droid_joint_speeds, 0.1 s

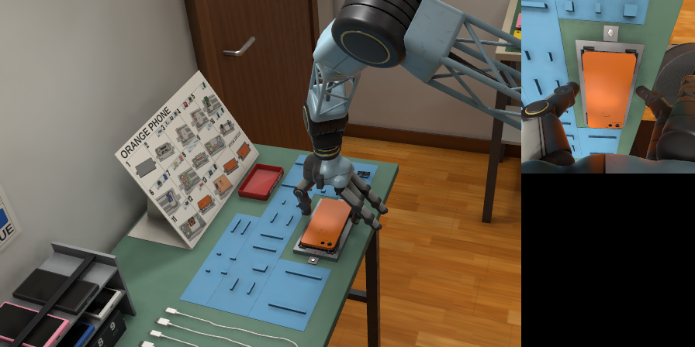R joints -5 58 -36 101 52 39 121, 685 -238 39, 0 0 -100, -100 3 0, 102, tips 0 -64 176, 30 121 160, 0 61 178, -30 121 160. Torso joints 605. Camera 310 883 1034, 36 -73 -59, -93 -36 -12

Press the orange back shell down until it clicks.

[-0.10, -0.04, -0.14, -0.04, -0.15, 0.19, 0.15, 0.32, 0.000, 0.000, 0.000, 0.000, 0.014, -0.009, 0.000, 0.000, 0.000, 0.000, 0.014, -0.014, 0.000]
